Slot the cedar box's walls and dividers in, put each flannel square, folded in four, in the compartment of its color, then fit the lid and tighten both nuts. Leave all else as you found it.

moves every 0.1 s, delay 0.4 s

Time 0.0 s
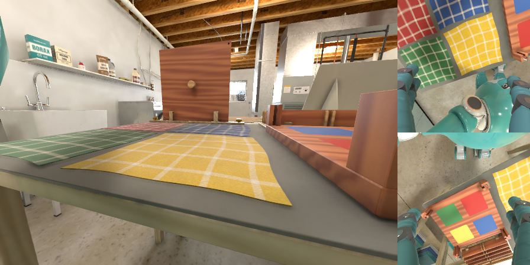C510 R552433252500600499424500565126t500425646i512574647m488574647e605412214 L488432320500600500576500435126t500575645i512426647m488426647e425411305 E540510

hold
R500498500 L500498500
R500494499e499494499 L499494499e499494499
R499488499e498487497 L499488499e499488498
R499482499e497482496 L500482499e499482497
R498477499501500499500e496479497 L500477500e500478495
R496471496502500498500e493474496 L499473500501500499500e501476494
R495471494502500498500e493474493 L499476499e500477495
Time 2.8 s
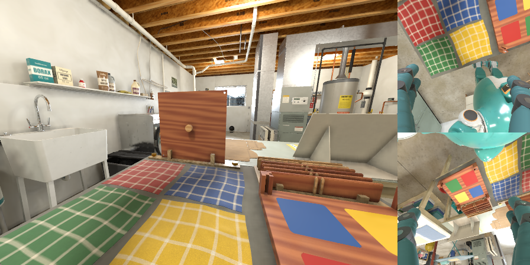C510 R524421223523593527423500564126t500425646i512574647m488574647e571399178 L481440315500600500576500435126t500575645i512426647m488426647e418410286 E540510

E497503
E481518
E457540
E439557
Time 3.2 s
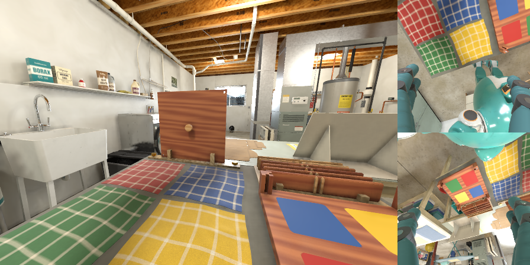C510 R524421222523593527423500564126t500425646i512574647m488574647e571399178 L481439315500600499576500435126t500575645i512426647m488426647e418410286 E540510

E441555
E461536
hold
hold
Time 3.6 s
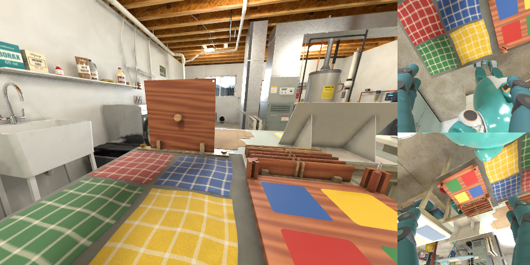C514 R524419225521593529419500559126t500425646i512574647m488574647e574398183 L475438314500600499581500441126t500575645i512426647m488426647e414408281 E532518

hold
hold
hold
hold
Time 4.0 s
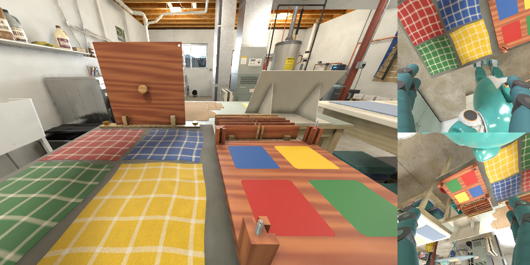C525 R522414229515593532410500543126t500425646i512574647m488574647e579392198 L456432308500600499590500457126t500575645i512426647m488426647e403403264 E524525

B500501502
B501505511
B503512526
B505519542
B506525555
B507529564
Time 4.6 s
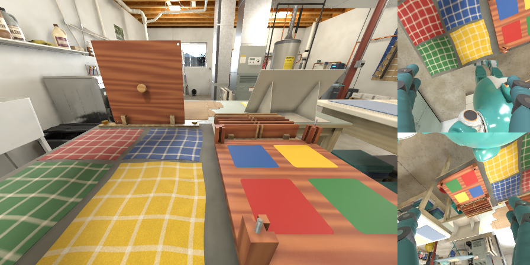C525 R521413230514593533409500541126t500425646i512574647m488574647e578392200 L454432307500600500591500459126t500575645i512426647m488426647e402403263 E524525

B507531568
R499499499 B506531568
B506529563
B505525555
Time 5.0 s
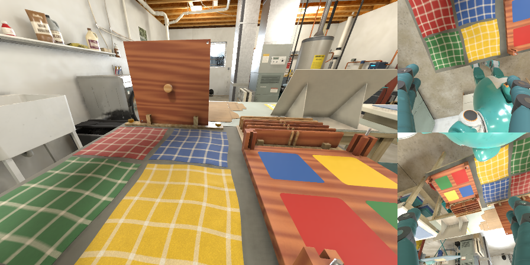C525 R521418235513593533407500536126t500425646i512574647m488574647e580397208 L450437308500600499593500464126t500575645i512426647m488426647e400407261 E524525

B504519543
B503512528
R503500498500500500500 B502505512
R503500498
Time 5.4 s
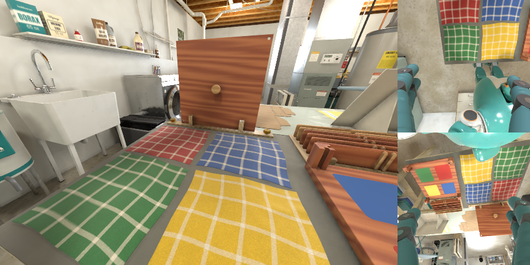C525 R521415233513593533407500537126t500425646i512574647m488574647e580394205 L451434307500600499593499463126t500575645i512426647m488426647e401404260 E524525

hold
hold
hold
hold
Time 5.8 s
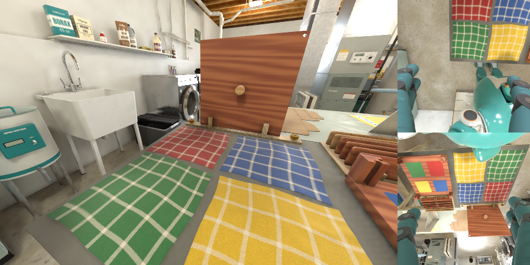C525 R524413229515593532409500541126t500425646i512574647m488574647e581392199 L457432307500600499591500458126t500575645i512426647m488426647e405403262 E524525

hold
hold
E498500
E486500
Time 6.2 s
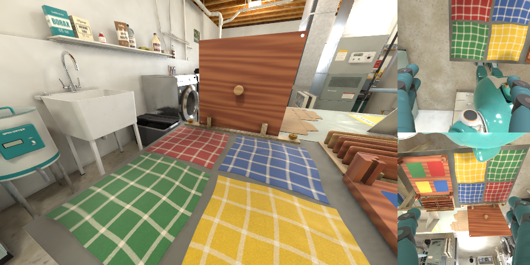C525 R523413230515593532409500541126t500425646i512574647m488574647e581392199 L456432307500600499591500459126t500575645i512426647m488426647e404403262 E524525

E461500
E428500
E397500
E373500
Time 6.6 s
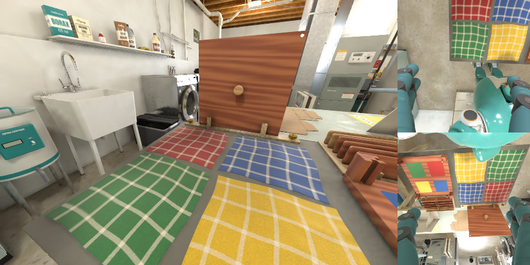C525 R523413230515593532409500541126t500425646i512574647m488574647e581392199 L456432307500600499591500459126t500575645i512426647m488426647e404403262 E523525

E359500
E356500
E366500
E388500
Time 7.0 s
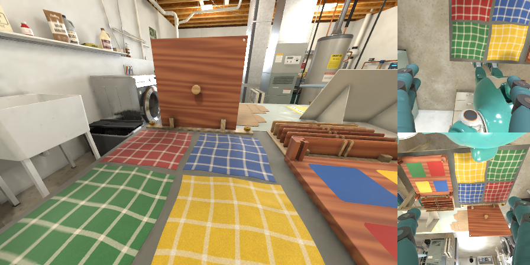C525 R524417234506593535401500516126t500425646i512574647m488574647e587396220 L439436292500600500599500483126t500575645i512426647m488426647e400407235 E501525

E420500
hold
hold
hold
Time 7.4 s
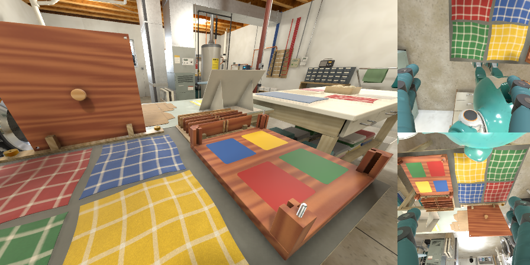C524 R512414249485593532409500458126t500425646i512574647m488574647e572393273 L410433249500600500591500542126t500575645i512426647m488426647e409404180 E467525

hold
hold
hold
hold
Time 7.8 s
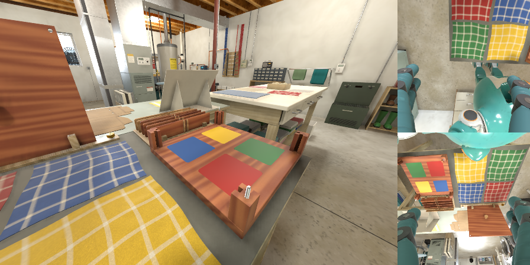C525 R506414252476593526426500432126t500425646i512574647m488574647e556393293 L408433221500600500574500567126t500575645i512426647m488426647e429404156 E458525

R498506505499504500500
R496513511498508500500e495507512
R494519517496512500500
R493523521496515500500
R493524523496516500500
R493524523495516500500
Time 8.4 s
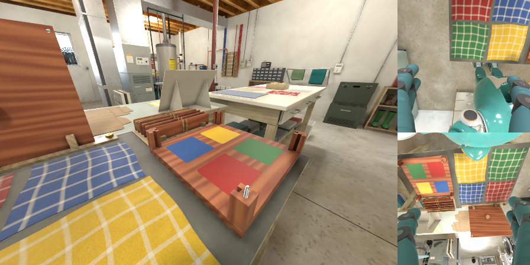C525 R505417255477594526423499436126t500425646i512574647m488574647e555395296 L409433221500600500573500568126t500575645i512426647m488426647e429404155 E458525

R493524523495516500500e507511514
R492525523496516500500e506511512
R492525522496516500500e505511512
R493525522495516500500
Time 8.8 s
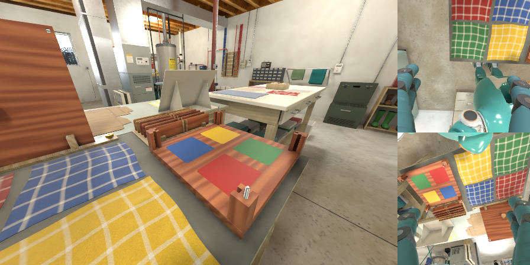C525 R502428264484596524410496456126t500425646i512574647m488574647e556400303 L409433221500600500573500568126t500575645i512426647m488426647e430404155 E458525

R493522521496516501500
R492525522495517500500e506509509
R493524523495516500500e507509508
R493523522496516500500e505510509
